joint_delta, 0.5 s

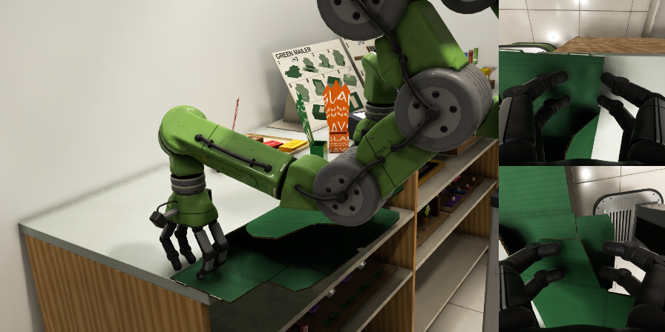R joints -17 -59 48 127 121 145 -35, 246 -154 872, 9 0 -100, -99 11 -9, 46, tips 18 -31 130, 18 31 131, -18 31 131, -18 -30 130. L joints 6 -34 65 75 130 135 -58, 407 233 815, 1 0 -100, 100 -2 1, 41, tips 18 31 143, 18 -26 143, -18 -23 143, -18 31 146. Torso joints 691. Base. Camera -247 878 1297, 59 -74 -31, -79 -61 -7

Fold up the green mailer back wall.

R539510764355399596368501t500499500i500500500m500500500r500498500 L498501494497500497503541t500514504i500472504m500461502r500513501 B500500500
